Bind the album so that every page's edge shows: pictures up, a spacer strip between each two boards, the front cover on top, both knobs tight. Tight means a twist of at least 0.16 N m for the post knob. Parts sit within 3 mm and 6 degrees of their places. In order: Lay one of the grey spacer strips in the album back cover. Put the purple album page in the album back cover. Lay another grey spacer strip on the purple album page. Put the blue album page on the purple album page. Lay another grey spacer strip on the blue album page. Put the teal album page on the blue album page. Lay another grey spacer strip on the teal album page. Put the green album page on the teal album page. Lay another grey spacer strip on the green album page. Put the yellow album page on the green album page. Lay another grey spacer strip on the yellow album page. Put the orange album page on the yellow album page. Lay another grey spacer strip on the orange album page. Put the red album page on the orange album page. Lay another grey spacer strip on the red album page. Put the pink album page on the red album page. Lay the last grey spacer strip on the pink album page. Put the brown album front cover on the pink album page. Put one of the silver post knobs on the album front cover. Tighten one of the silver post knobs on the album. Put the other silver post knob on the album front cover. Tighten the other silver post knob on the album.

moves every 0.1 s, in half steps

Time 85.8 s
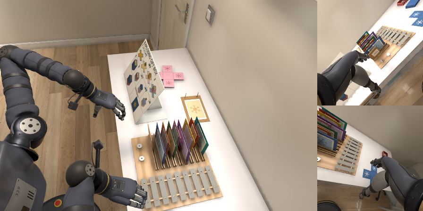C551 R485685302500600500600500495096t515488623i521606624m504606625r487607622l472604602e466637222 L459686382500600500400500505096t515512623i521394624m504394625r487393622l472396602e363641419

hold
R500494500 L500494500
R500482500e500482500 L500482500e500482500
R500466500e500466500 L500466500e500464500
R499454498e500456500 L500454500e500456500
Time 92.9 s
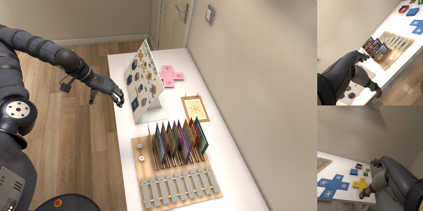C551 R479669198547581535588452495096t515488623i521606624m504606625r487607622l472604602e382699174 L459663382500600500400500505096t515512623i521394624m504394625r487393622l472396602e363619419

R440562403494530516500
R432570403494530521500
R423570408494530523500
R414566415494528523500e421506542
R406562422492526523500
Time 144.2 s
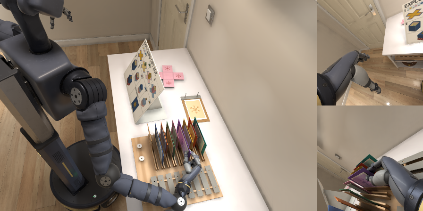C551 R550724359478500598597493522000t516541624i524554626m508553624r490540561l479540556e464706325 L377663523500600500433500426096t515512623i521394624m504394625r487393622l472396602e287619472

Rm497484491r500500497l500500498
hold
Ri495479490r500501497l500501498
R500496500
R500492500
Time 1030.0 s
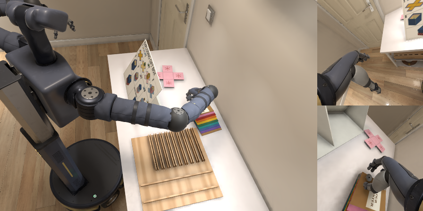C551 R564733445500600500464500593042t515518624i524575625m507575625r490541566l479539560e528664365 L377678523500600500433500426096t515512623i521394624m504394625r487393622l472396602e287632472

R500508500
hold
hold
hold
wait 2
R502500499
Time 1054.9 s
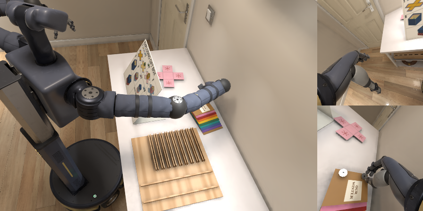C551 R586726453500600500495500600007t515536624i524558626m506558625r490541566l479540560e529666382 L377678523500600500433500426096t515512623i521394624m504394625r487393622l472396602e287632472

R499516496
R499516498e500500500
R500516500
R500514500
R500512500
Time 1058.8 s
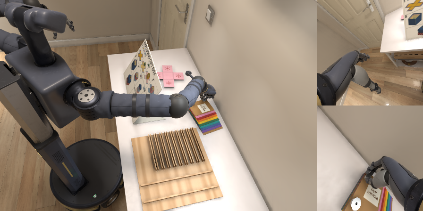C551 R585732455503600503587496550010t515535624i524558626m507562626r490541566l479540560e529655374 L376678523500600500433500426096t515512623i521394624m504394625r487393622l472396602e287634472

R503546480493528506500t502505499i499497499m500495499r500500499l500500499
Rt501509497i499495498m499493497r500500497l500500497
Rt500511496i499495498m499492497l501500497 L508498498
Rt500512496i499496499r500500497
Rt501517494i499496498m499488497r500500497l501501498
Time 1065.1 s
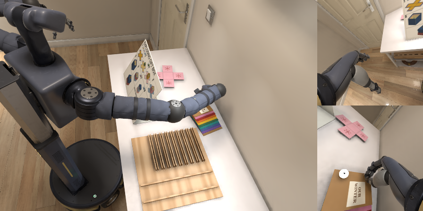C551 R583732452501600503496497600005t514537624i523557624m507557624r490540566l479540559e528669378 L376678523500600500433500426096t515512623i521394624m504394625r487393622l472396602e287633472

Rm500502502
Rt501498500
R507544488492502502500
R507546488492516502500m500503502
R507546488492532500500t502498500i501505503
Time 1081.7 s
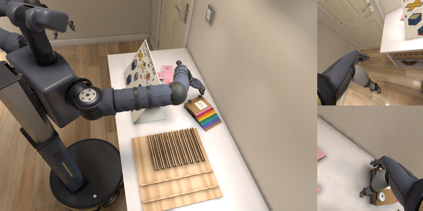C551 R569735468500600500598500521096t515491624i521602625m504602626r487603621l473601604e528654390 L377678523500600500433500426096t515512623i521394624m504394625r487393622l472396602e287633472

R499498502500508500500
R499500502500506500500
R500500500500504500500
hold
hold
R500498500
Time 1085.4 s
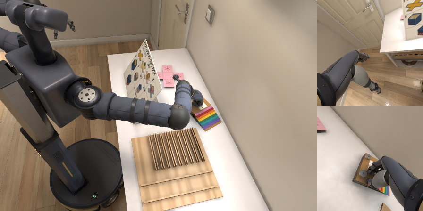C551 R566734444500600500589500545013t515533624i521561625m504561625r487561621l472564609e528653360 L377678523500600500433500426096t515512623i521394624m504394625r487393622l472396602e287632472

R500502506
R499498511
R497500511
R498500513
R496500514
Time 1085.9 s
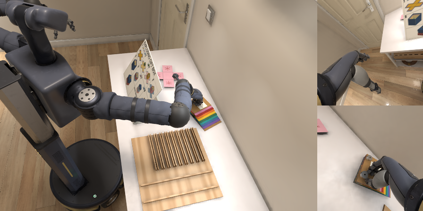C551 R565734447501600500589499545013t515533624i521561625m504561625r487561621l472564609e528654363 L377678523500600500433500426096t515512623i521394624m504394625r487393622l472396602e287632472

R496500516
R496500516
R495500518
R495500518
R497500518
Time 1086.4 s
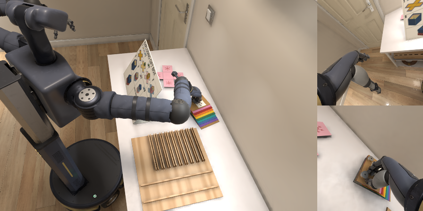C551 R564734452500600500589500545013t515533624i521561625m504561625r487561621l472564609e529654367 L377678523500600500433500426096t515512623i521394624m504394625r487393622l472396602e287632472

R497500518
R494500521
R494500521
R494500521
R496500520
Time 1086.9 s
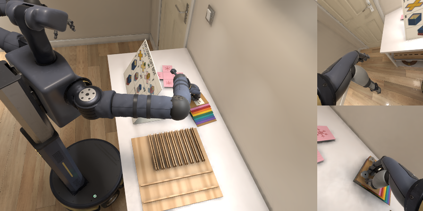C551 R563734457500600500589500545014t515532625i521561625m504561625r487561621l472564609e529654371 L377678523500600500433500426096t515512623i521394624m504394625r487393622l472396602e287632472

R497500518
R496500516e500494521
R496500514t501501499
R496498514
R498498513
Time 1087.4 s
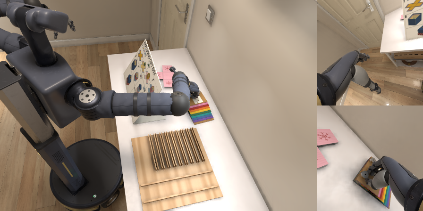C551 R562734461500600500589500545014t515533624i521561625m504561625r487561621l472564609e529653376 L377678523500600500433500426096t515512623i521394624m504394625r487393622l472396602e287634472

R499500511t502501500
R500500508t501502500i500498500r500495500l500494500
R498500507t501505499i500497499m500499500
R497500505t500504499i500498499
Rr500498500
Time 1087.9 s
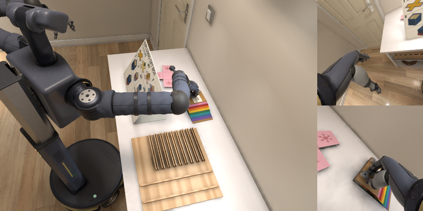C551 R562734463501600500589500545011t515534624i521560625m504560625r487556621l472558609e529653378 L377678523500600500433500426096t515512623i521394624m504394625r487393622l472396602e287634472

Ri500498500
R500500500
Rt501501500
R501496498t501502500l500499500
R503490495i500498499r500499500
R501482496t501501500m500499500
R499478498i500499500
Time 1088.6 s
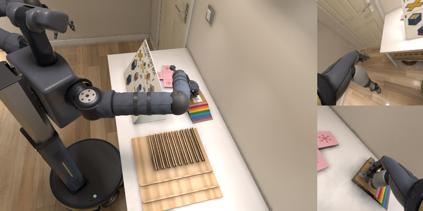C551 R562733462500600500589500545008t515536624i521558625m504560625r487555622l472557609e529653376 L377678523500600500433500426096t515512623i521394624m504394625r487393622l472396602e287634472

R500484500t500497501i500503501m500501501r500506500l500506500
hold
Ri500502500m500501500
hold
Rt500504500i500495500m500496500r500496500l500496500
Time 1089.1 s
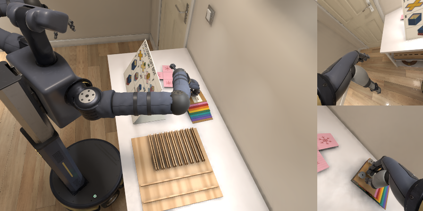C551 R562731462501600500589500545012t515533625i521561625m504560625r487561622l472563609e529652376 L377678523500600500433500426096t515512623i521394624m504394625r487393622l472396602e287634472

R500500500500498500500t500508498i500496499m500498499
R500498500500494500500t500503500i500497500m500497500
R500498500500490500500t500507498i500497499m500498499
R498496501500484500500t501514495i500493498m500496499
R496496501500478500500t500502500i500499500m500499500
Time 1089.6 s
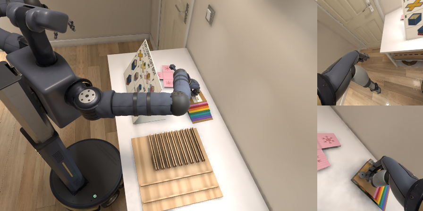C551 R562730462501600500586500551000t516543622i521555624m504556624r487557622l472559609e529652375 L377678523500600500433500426096t515512623i521394624m504394625r487393622l472396602e287634472

R495496504500474500500t501505498i500497499m500499499
R497496503502468499500t500493502i500501501m500501501
R499496502502464501500m500501501e499492484
R496496501501462502500
R496496501500462500500
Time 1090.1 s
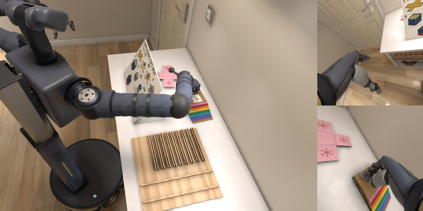C551 R561729463500600501567500575003t515538624i521556626m504556625r487557622l472559609e529651371 L377678523500600500433500426096t515512623i521394624m504394625r487393622l472396602e287632472

R496496501500464500500
R497494503502464499500
R497494503502462499500
R498496501500462500500
R497494503500462500500
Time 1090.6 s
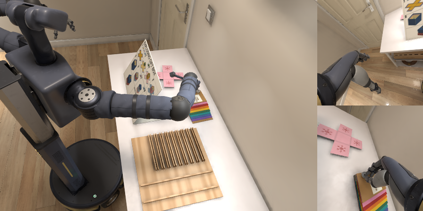C551 R560728464500600501538499593004t515538624i521556626m504556625r487557622l472559609e529652369 L377678523500600500433500426096t515512623i521394624m504394625r487393622l472396602e287632472

R497496503500462500500
R497496503502466499500
R498496501502470499500
R498496501500476500500
R498498501500480500500
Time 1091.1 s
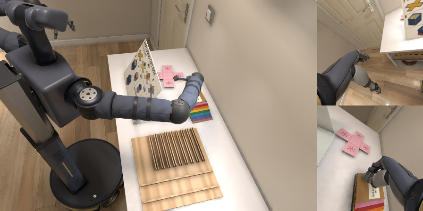C551 R559727464500600502510498600004t515538624i521556626m504556625r487557622l472559609e529657369 L377678523500600500433500426096t515512623i521394624m504394625r487393622l472396602e287632472

R499498502500486500500
R499498502500492500500
hold
hold
hold
R500508500
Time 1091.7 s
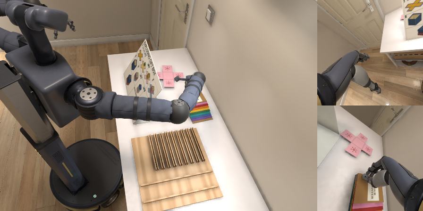C551 R559726465500600502503498600004t515538624i521556626m504556625r487557622l472559609e529658370 L377678523500600500433500426096t515512623i521394624m504394625r487393622l472396602e287632472

R499516502
R499518502
R501516502
R501514502
R500512500e501498504
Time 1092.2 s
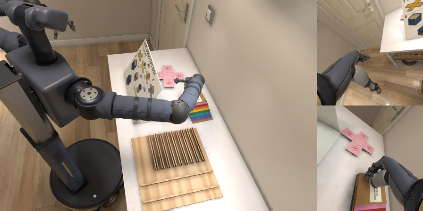C551 R559731465500600502503498600004t515538624i521556626m504556625r487557622l472559609e529660371 L377678523500600500433500426096t515512623i521394624m504394625r487393622l472396602e287632472

R499512498
R501512498
R501518496i500501500
R501522496
R502528493
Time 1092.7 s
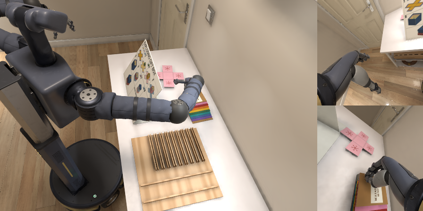C551 R559732465500600503503497600003t515538624i521555625m504555625r487557622l472559609e529660372 L377678523500600500433500426096t515512623i521394624m504394625r487393622l472396602e287634472

R504534493
R503540491i500503501m500502501
R505546488i500504501
R505552488m500503501
R505558488i500505502m500503502
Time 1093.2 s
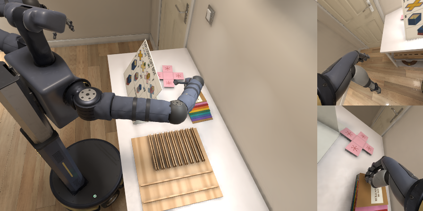C551 R559732466500600505503495600003t515537624i521555624m504555624r487557622l472559609e529662372 L376678522500600500433500426096t515512623i521394624m504394625r487393622l472396602e287634472

Rr500498500l501498500
Rt500505499i500501501m500501501r500496500l501495500
R505558488t501509497i500499499m500499500
Rt501511497
R505558488492500500500t501510497
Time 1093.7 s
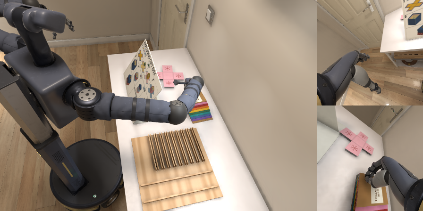C551 R559732465501600505503495600003t515537624i521555624m504555624r487553622l473554609e529662372 L376678522500600500433500426096t515512623i521394624m504394625r487393622l472396602e287634472

R503556489494514502500t501512496i499496499
R501556489494530502500t501515495i499495499m500497500
R501556489492538502500e502478506
R501556489493538504500
R501556489493538504500
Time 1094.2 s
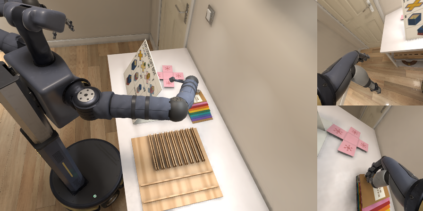C551 R558732466502600505528495596000t512538623i521552623m504555624r487553622l473554609e529655371 L376678522500600500433500426096t515512623i521394624m504394625r487393622l472396602e287633472

R499556490493538504500t504512496i500499500m500498500e500504508
R501556489493524504500t505511497i500501501
R501556489t506510497
Rt506509498m500499501
hold
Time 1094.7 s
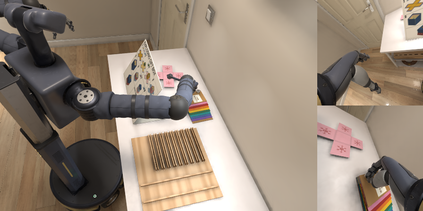C551 R558732466503600504544495590000t510539623i520550623m504555623r487553622l473554609e529654372 L376678522500600500433500426096t515512623i521394624m504394625r487393622l472396602e287634472

R501556489495504504500t506508498i500503501
R501556489495518504500
R501556489493532506500t506507498
R501556489493538506500
R499554490495540504500t507508498i500502501
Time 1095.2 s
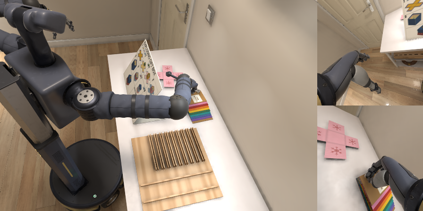C551 R558732466503600504559495580000t508540623i520549622m504556623r487553622l473554609e529654372 L376678522500600500433500426096t515512623i521394624m504394625r487393622l472396602e287634472

R499554490495542504500t508510497m500498501
R499554490495540506500t509510497i500502501
R499554490495526506500
Rt510510498
Rt510511497m500497501
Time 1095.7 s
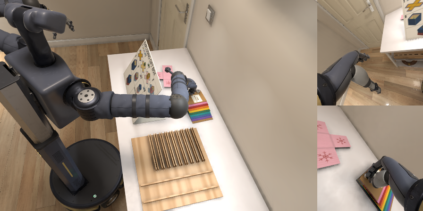C551 R558733466504600503578495563000t506541622i520547621m504556622r487553622l473554609e529656374 L376678522500600500433500426096t515512623i521394624m504394625r487393622l472396602e287634472

hold
R499554490496504507500
R500554492494518508500t510510497
R500558492494532508500
R498558492495538510500
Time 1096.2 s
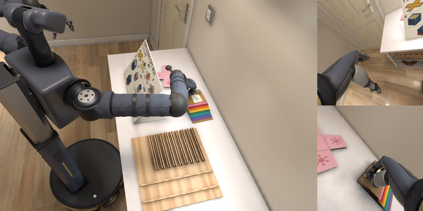C551 R558733466503600502586497551000t505543621i520546621m505555621r487553622l473554609e529656377 L376678522500600500433500426096t515512623i521394624m504394625r487393622l472396602e287634472

R498558492495538510500e500516535
R498558492494526508500
Rt511510497i500504502
Rt511511497
hold
R498558492496504507500
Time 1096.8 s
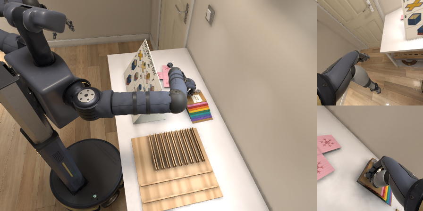C551 R558733466501600501592498538000t505543621i520545620m505555621r487553622l473554609e529656381 L376678522500600500433500426096t515512623i521394624m504394625r487393622l472396602e287633472

R498558494496516507500
R498558494498532507500
R498558494498538507500
R499558496496540507500
R499558496497540509500
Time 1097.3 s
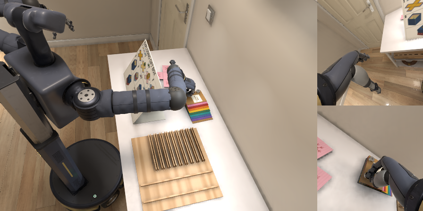C551 R559733466500600501599500514000t504544620i520544620m505555621r487553622l473554609e529657386 L376678522500600500433500426096t515512623i521394624m504394625r487393622l472396602e287633472

R499558496498538509500e494520537
R499556496498524507500
hold
hold
hold
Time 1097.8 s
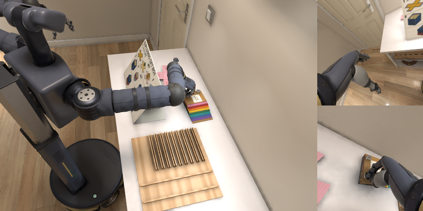C551 R559733466499600501600501496000t504544620i520544619m505554620r487553622l473554609e528657391 L376678522500600500433500426096t515512623i521394624m504394625r487393622l472396602e287633472

R495558497497516505500
R493560498500528506500
R492562500500534506500
R490564501498532507500
R488564501498520507500t513510497i500505503
